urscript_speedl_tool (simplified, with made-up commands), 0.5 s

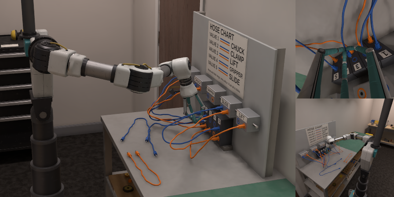R 239 916 2182, 27 96 6, 70 -24 67, 2, tips 0 -5 199, 10 5 197, -6 2 198. Base. Camera 1025, 0 34 94, 100 -1 0

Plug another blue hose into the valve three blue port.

speedl(in_tool([-0.002, 0.002, 0.003, -0.03, 0.01, -0.05]), a=5)
rq_move(255)
set_thumb([0.000, 0.000, 0.000])
set_index([0.000, 0.000, 0.000])
set_middle([0.000, 0.000, 0.000])
set_base([0.000, 0.000, 0.000])
